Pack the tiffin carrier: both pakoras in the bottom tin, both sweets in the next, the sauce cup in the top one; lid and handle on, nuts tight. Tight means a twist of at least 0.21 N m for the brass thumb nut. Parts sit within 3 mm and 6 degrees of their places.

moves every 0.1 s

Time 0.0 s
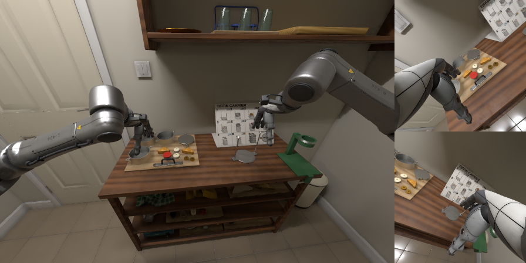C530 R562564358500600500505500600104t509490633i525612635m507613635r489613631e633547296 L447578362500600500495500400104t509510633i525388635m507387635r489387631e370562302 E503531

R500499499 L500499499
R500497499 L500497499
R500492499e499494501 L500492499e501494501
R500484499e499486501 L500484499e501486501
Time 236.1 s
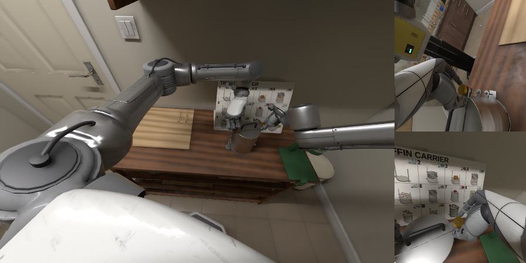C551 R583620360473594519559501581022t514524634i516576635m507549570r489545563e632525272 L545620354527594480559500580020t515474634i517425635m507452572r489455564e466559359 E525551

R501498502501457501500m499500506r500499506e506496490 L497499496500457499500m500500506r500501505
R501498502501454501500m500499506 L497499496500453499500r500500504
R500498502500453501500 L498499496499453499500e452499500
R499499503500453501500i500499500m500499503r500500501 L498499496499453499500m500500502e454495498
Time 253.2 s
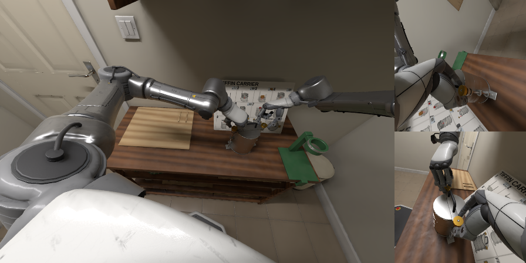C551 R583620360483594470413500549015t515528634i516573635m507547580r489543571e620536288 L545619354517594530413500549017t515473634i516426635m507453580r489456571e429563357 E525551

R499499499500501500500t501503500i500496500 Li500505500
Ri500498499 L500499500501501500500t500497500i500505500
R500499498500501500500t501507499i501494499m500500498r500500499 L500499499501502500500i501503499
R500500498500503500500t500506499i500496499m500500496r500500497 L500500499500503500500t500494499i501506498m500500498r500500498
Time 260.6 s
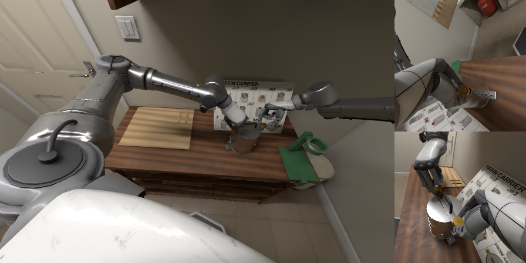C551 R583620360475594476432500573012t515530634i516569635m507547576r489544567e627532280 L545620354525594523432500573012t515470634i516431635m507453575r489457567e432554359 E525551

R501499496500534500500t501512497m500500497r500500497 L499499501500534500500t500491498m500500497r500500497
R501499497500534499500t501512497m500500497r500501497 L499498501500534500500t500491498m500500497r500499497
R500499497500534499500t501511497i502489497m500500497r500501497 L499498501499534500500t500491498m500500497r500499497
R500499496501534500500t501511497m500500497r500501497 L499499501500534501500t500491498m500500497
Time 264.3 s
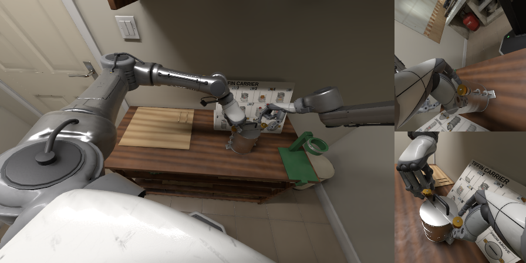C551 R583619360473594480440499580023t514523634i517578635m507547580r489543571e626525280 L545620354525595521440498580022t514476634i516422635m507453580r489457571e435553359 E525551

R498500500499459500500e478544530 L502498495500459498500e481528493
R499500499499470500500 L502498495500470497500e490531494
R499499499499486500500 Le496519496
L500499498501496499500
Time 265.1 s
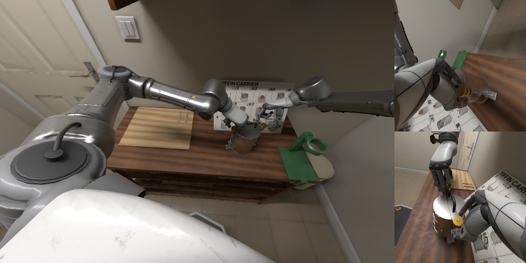C551 R583620360483594470413500548023t514523634i517578635m507547580r489543571e619537288 L545620354516594530412500548022t514476634i516422635m507453580r489457571e429563357 E525551

Rt501503500i500497500 L500499499500501499500t501497500i500503500
R499499498t501507500i500494500 L500499499500502499500t501494500i500507500
Rt501504500i500490500 Lt502491500i500504500
Rt501504500i500496500 L500499500t501497500i500505500
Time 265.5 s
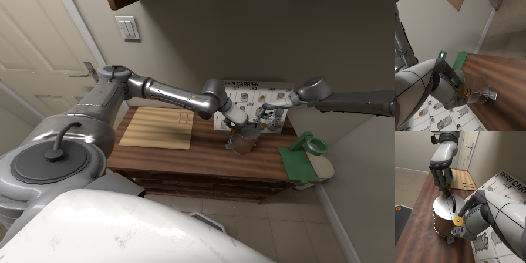C551 R583620360483594470413500548015t515528634i517573635m507547580r489543571e619537288 L545620354517594530413501549015t515472634i517427635m507453580r489457571e429563357 E525551

R500499498500501500500t501503500i500496500 L500499499500501500500t500502500i500502500
Ri500497500 Lt500498499i500504499m500500499
R500499499500501500500t500501499 L500499499500502500500t500493499i501507498m500500497r500500497
R499499499500503500500t500505499i501493498m500500498r500501498 L500499499501503500500t501488498i501511497m500500496
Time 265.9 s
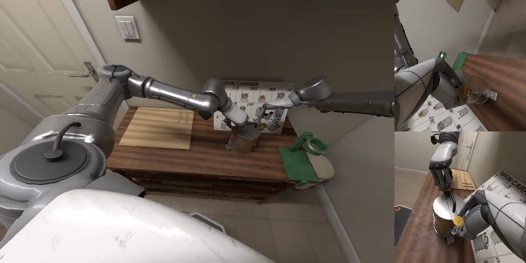C551 R583620360483594470413500549013t515530634i516571636m507547580r489543571e620536288 L545620354518594529414501551014t515471634i517430635m507453579r489457570e429562357 E525551

R500499498500508500500t501510498i502489497m500500496r500500497 L500499499501507500500t500489498r500500497
R501499498500513500500t500511498r500500497 L499499499500513500500t500490498m500500497r500500497
R502499497500521500500t501512497i501490497m500500496r500500497 L498500500500522500500t501489498m500500497r500500497
R501499496500529500500t501511497i501489497m500500497r500500497 L498500501500529501500t500491498i501508498m500500497r500500497
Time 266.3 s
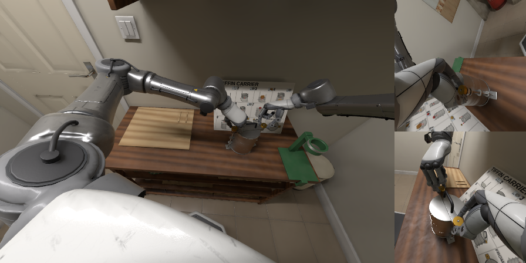C551 R583620360478594473424501565011t515530634i517569635m507547576r489543568e624533283 L545620354524594526425500566012t515470634i516431635m507453575r489457566e430556358 E525551

R501499496501533500500t501511497m500500497r500500497 L499499501500532501500t500490498i501510498m500500497r500499497
R501499496501534500500t500511497m500500497r500501497 L499499501500534500500t500491497i502511497m500500497r500499497
R501499496500534500500t500511498m500500497r500501497 L499499501500534500500t500492498m500500497r500499497
R500499497500534500500t500511498m500500497r500501497 L499499501499534501500t500491498m500500497r500499498
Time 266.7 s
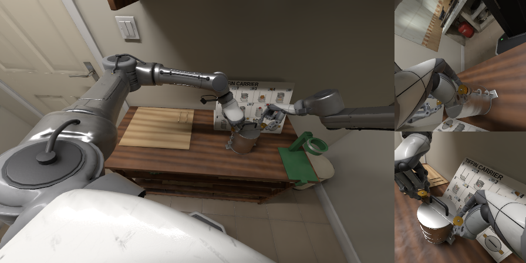C551 R583620360468594487463501593011t515531634i517569635m507547572r489544564e631527273 L545620354533593513464500593011t515469634i516430635m507453571r489456562e438556360 E525551

R500499496500534499500t500511498m500500497r500501497 L500499501500534501500t500491498m500499497
R499499496500533499500t501511497m500501497 L500499501500534501500t500491498r500499499
R499500496500533499500 L500499501500534501500t500491498r499498499e542501501
R499499497501534500500t501511497m500501499r500501499 L500499501501534501500t500491498
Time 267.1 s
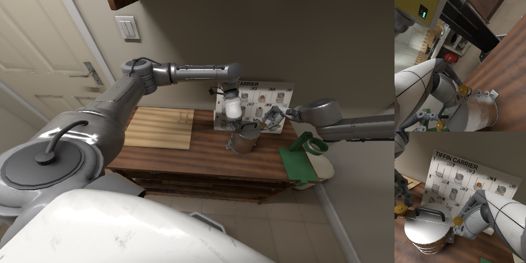C551 R583620360466594503511501599012t515530634i517569635m507548568r489545561e632520270 L545620354535593495513500599012t515469634i517431635m507452568r489454561e452558360 E525551

R498499497501534500500e496502506 L501499501501533501500t500491498
R498499497500533499500e499513507 L501499501501533501500t500491498
R497500497499533499500e500522509 L501499502501534501500t500491498
R497500496499531499500e496522513 L501499501501532501500t500491498
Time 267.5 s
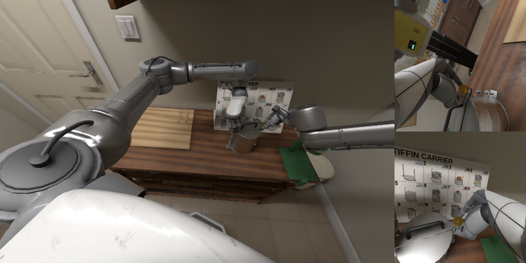C551 R583619359471594519557501582012t515530634i517568635m507548568r489546560e632524272 L545620355529593479558500581012t515469634i517430635m507452568r488453560e467558359 E525551

R497500497500520499500e494513512 L501499500501520501500t499491498
Lt499492498i501510498
R498499499 Lt499492498
Lt499492498i501511497
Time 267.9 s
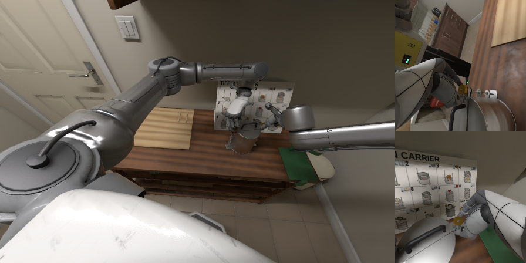C551 R583620359475594524570500571012t515531634i517569635m507548568r489546560e631527274 L545620355525594475571500570012t515469634i516430635m507452568r488453560e473557358 E525551

Lt499492498i502511497
Lt499492498
Lt499492498
Lt499492498
Rt501508498i501491498 Lt499494499i501508498
Rt500503499i500497499 Lt500498499i500503499
Rt500499500i500501500 Lt500501500i500499500
hold
Rt500499500 Lt500501500i500499500
R499500500500499500500t500499500i500501500 L499499499500499500500t500501500
R500500500500497500500t499497500i500503500 L499500499500497500500t499503500i500497500
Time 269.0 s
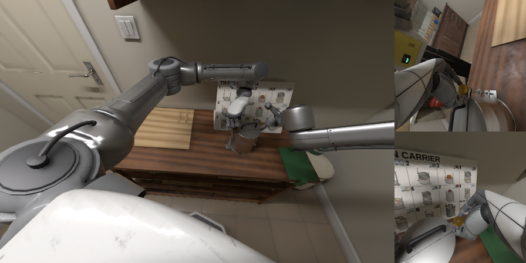C551 R583620359475594524570500572014t515529634i517571636m507548568r489546560e631527274 L545620355525594475571500571015t515470634i517428635m507452568r488453560e473557358 E525551

R500499500500491500500t499494500i500507500m500499503r500499503 L499500499500491500500t499505500i500494500m500501503r500501503
R501499500500484500500t499495500m500499506r500498506 L498499498500484500500t499505500i500495500m500501506r501503506
R501499501500472500500i500503500m500500506r500497507 L497499497500472500500m500500506r501503507
R501498502500460500500m499500507r500498507e509496486 L497499496500460500500m499500507r500502507e458502505
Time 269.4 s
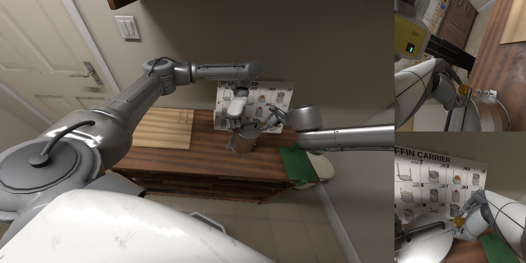C551 R583620359471594517551501586022t514524634i517578636m507547573r489544566e634527270 L545620354529594483552500586022t514475634i516422635m507453573r489456566e465558359 E525551

R500498502500455501500m499500506 L497499496500455499500m499500506e450501504
R500498502501453501500r500500503 L497498497500453499500r500500503e450499502
R499498502501453501500 L498499497499453499500
R500497503500453501500m500500501 L499499497499453499500m500500501e457492498
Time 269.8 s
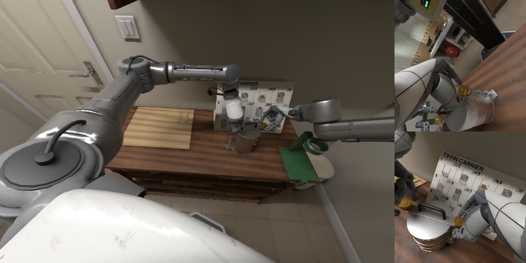C551 R583620360467594495486500599023t514523634i517578636m506547579r489543571e632522271 L545620354533594505487499599023t514476634i517422635m506453579r489457571e445557360 E525551

R499497503500454501500m500500501r500500501e474506534 L499500496500454498500m500500501r500500501
R498497502500455501500e479523531 L500498497500455498500
R498499500500458500500e482536529 L501498495500458498500e478497496
R499500500499460500500e480544528 L502498494500461498500e482526494
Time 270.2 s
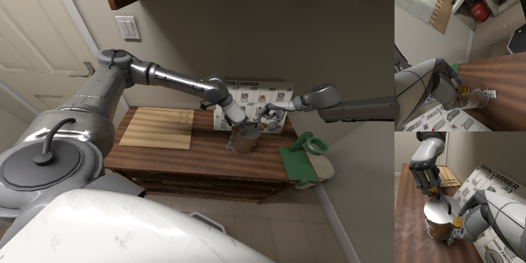C551 R583620360474594478434500575023t514523634i517578636m507547580r489543571e624528283 L545620355525594523435499576023t514476634i517422635m507453580r489457571e433552359 E525551

R499500499499470500500 L501498495500470498500e489535494
R499500499499485500500e488522514 L500499498500485498500
L500499498
hold
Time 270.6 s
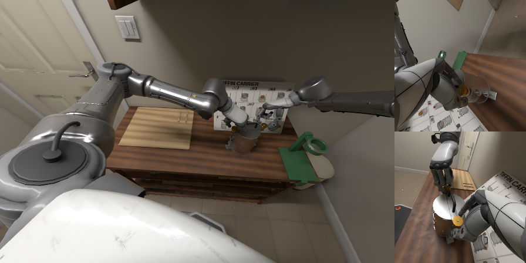C551 R583620360484594470412500548023t514523634i517578636m506547580r489543571e620537288 L546620353517594529413500549023t514476634i517422635m507453580r489457572e430561357 E525551

hold
hold
hold
Rt500503500i499496500 L500499499500499499500t500497500i499503500
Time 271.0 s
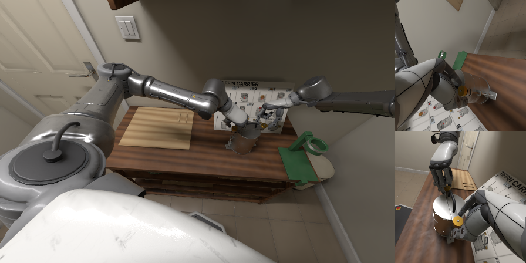C551 R583620360484594470412500548022t514523634i517577636m506547580r489543571e620537288 L546620354517594530413500549022t514476634i517422635m507453580r489457572e429561357 E525551

Rt501507500i499494500 L500499499t501494500i500507500
R499499498500501501500t501504500 Lt501496500i500505500
Rt500504500i500493499 L500499500t500497500i500506500
Rt500499500i500497499 Lt500501500i500502500
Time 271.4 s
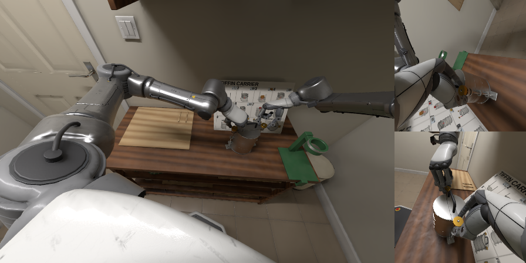C551 R583620360483594470413499549014t515528634i516571635m507547580r489543571e620537288 L546620354518594530413501549015t515472634i517428636m507453580r489457572e429561357 E525551

Rt500504499i501495499r500500499 Lt500496499i500505499m500500499r500500499
R500499498500501500500t500508498i501492498m500500497r500500497 L500499499501501500500t500491498i501508497m500500497r500500497
R500499498500503500500t500505499i501494499 L500499499501503500500t500490498i501510497m500500496
R500498498500508500500t500505499m500500496r500500497 L499499498500507500500t500489498r500500497
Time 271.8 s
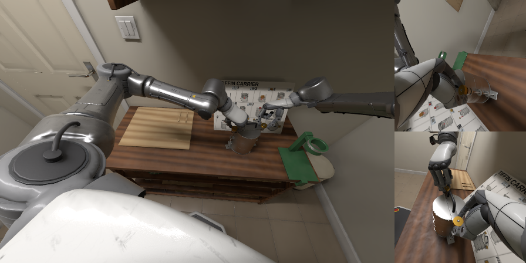C551 R583620360482594470414500552013t515529634i517569635m507547577r489543569e620537287 L546620354519594530414501551013t515471634i517431635m507453576r489457569e429561357 E525551

R501498498500513500500t500505499m500500497r500500497 L499499499500513500500t500490498m500500497r500500497
R501499497500522500500t500506499i500494499m500500497r500500497 L498499500500522501500t500490498i501509498m500500497r500500497
R501499497500529500500t500507499i500493498m500500497r500500497 L498499500500529501500t500490498m500500497r500500497e515482505
R502499497500533499500t501509499i501492498m500500497r500501497 L499499500500532501500t500491498m500500497r500499497
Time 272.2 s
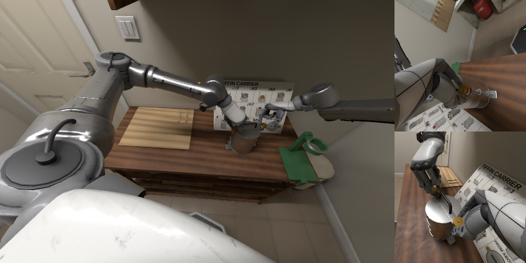C551 R583620360473594478437500578012t515530634i516569635m507547573r489543565e627532280 L545620354527594523436500577012t515469634i516430635m507453573r489456565e432553359 E525551

R502499497500534499500t501509498i502491497m500500497r500501497 L499499500500534500500t500492498i502511497m500500497r500499497
R501499496501534500500t501510497i502489497m500500497r500501497 L499499501500534500500t500491498m500500497r500499497
R501499496501534500500t501510497m500500497r500501498 L499499501499534501500t500491498m500500497r500499497
R500499496500533500500t501510497i501490497m500501497r500501498 L499499501500534501500t500491498m500499498
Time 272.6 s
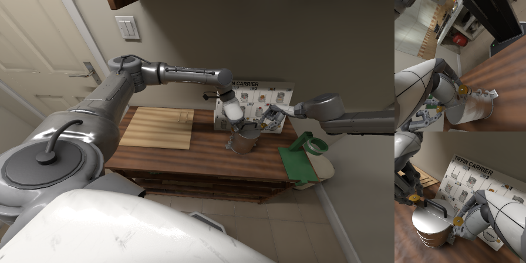C551 R583620360466594493481500598011t515530634i517569635m507547570r489545562e633526271 L545620354535593507480500598012t515469634i517431635m507453569r489455561e440556360 E525551

R500499496500533499500t501510498r500501499 L499499501500534501500t500491498m500499498r500499499e539505502
R499499496500534499500 L499499501501534501500t500491497m500499499r500499499
R499499497500534499500t501510498m500501499r500501499 L500499501501533501500t500491497
R498499497500534499500e496501506 L500499501501534501500t500491498
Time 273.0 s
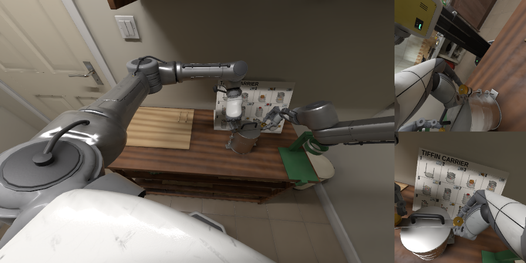C551 R583620360466594508524501597012t515530634i517568635m507548568r489546561e631519270 L545619354535593492523500597012t515469633i517431635m507452568r489454560e454558360 E525551

R498499497500534499500e500513506 L500499501501534501500t500491498
R498499496499533499500e501523508 L501499501501534502500t500491498
R497499496499531499500e497522512 L501499501501531502500t500491498
R498500497500520499500e495513511 L500499500501520501500t499492498
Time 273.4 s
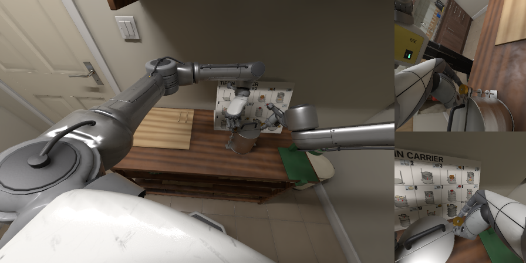C551 R583620359474594523568501573012t515530634i517569635m507549567r489546560e632527273 L545620354526593476568500573012t515469634i517431635m507452568r489454560e470558358 E525551

R498500498500508499500 L499499500t499492498
R498499499t501508498i501491498 Lt499492498
Rt500504499i500495499m500500501r500500501 Lt499495499i501507498
Rt501505499i501493498 Lt499498499i501504499m500500501r500500501
Rt500503500i500495499m500499502r500500502 Lt499498499m500500502r500501502
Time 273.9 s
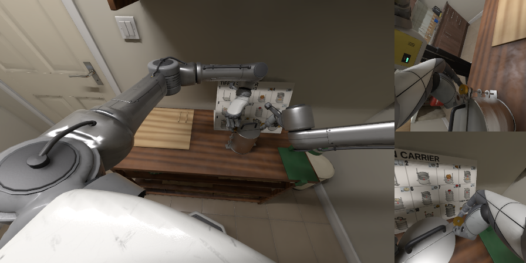C551 R583620359475594524571501571013t515530634i517569635m507549568r489546561e631527274 L545620355525594476570500571013t515470634i517430635m507452568r489454560e472558358 E525551

Rm500499503r500499502 Lt499498499m500501503r500501503
Rm500499503r500499502 Lt499498500
Rt500503499i500496499 Lt499498500i500503499
Rt500501500i500498500m500500499r500501500 Lt500499500i500501500m500499499r500500499
Rt500499500i501500500r500501499 Lt500500499i500499500
R499499499500499500500i500501500 Lt500501500
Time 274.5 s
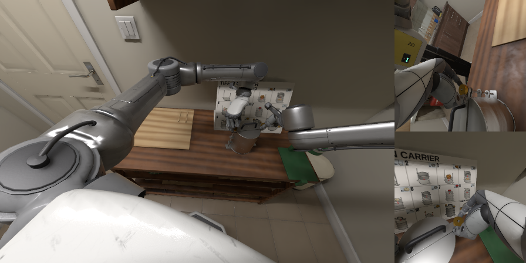C551 R583620359475594524571501571014t515529634i517570636m507548570r489546562e631527274 L545620355525594476570500571014t515470633i517429635m507452570r489455562e472558358 E525551

Rt500499500r500500499 L499499499501499500500t500501500i500499500
R499499500500499500500t500499500i500501500 Lt500502500i500499500
R499499500500498500500t499497500i500503500 L499499499500498500500t499503500i500497500
R500499500500492500500t499494500i500506500m500500502r500499503 L499500499500492500500i500497500
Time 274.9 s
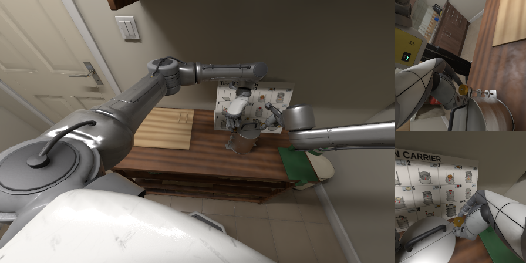C551 R583620359474594523568501573017t515527634i517573636m507548569r489546562e631527274 L546620355526594477568499573018t515473633i517426635m507452570r489455562e472558358 E525551

R501500500500485500500t499496500m500500505r500499505 L498500499500485500500t500503500i500496500m500501503r500501503
R501499501501472500500m500499508r500499506e510500486 L498499498500472500500m500501506r500501506e473501505
R500498502501460501500m500500507r500499505 L498499497499461499500m500501508r500501506
R500498502501454501500m500500505r500499505 L497499496499455499500t500501501m500500506r500501506e451501504
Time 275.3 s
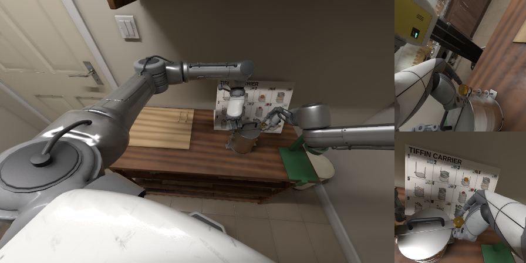C551 R583620360467594509529501596022t514524634i517578636m507547578r489544569e635526269 L545620355533594491529499596021t514475633i517423635m507453577r489456568e460558360 E525551

R500498502501453501500r500499503 L497498496499453499500t500501501m500500504e451498502
R500498502501453501500m500500502 L498498496499453499500e453494500
R499497503500454501500 L499500496499453499500i499499500m500500502r500500501
R499497503500454501500e474505534 L500499497500454498500
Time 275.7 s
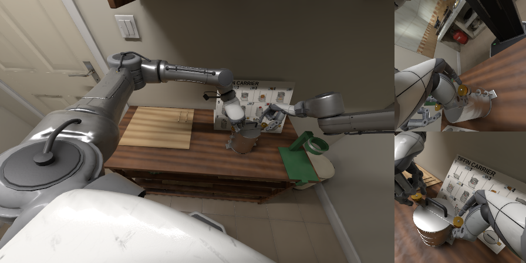C551 R583619360468594487463500593022t514524634i517578636m507547580r489544571e630521274 L546620355530594514462499592022t514476634i516422635m507453580r489457571e441554360 E525551

R498497502501455501500e479522532 L500498497500455498500
R498499500500457500500e482537529 L501498495500457498500e477503495
R498500500499458500500e480545529 L502499493499460498500e480539493
R499500500499470500500 L501499495500470497500e488546492
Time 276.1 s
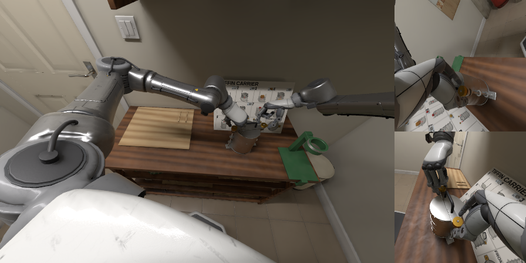C551 R583619361479594473420499560022t514524634i517578636m507547580r489544571e622533285 L545620354519594527420499560023t514476634i516422635m507453580r489457571e431557358 E525551

R499500499499486500500 L500499499e495527495
L500499498501496499500
hold
hold
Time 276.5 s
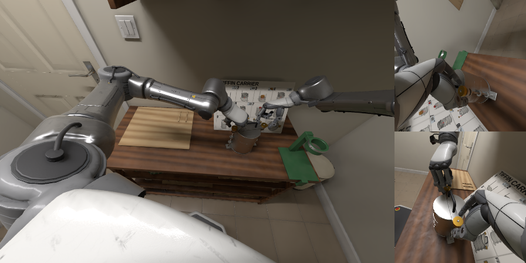C551 R583619360483594470413500549022t514524634i517578636m507547580r489544571e620536288 L546619354517594530412500548023t514476634i516422635m507453580r489457571e429563357 E525551

hold
L500499500
hold
hold
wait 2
